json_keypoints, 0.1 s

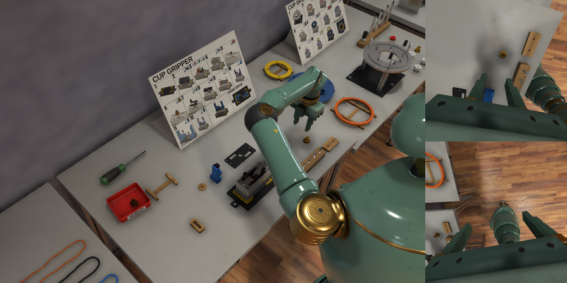R 330 -360 233, 0 0 -100, -77 -64 0, 110. L 542 35 120, -1 0 -100, -86 -50 0, 40. Base. Camera -325 598 1184, 62 -17 -76, -26 -97 0
{"right": {"points": [330.3, -359.6, 352.6, 379.7, -317.8, 232.5, 280.2, -401.5, 232.8]}, "left": {"points": [543.0, 34.3, 239.8, 516.4, 19.3, 119.9, 568.3, 49.7, 119.7]}, "base": [0.0, 0.0, 0.000]}

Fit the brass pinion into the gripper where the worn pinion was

{"right": {"points": [330.3, -359.9, 352.6, 379.7, -317.8, 232.5, 280.2, -401.4, 232.6]}, "left": {"points": [547.8, 0.3, 222.3, 522.0, -15.3, 102.3, 574.0, 15.0, 102.3]}, "base": [-0.1, 0.0, 0.000]}
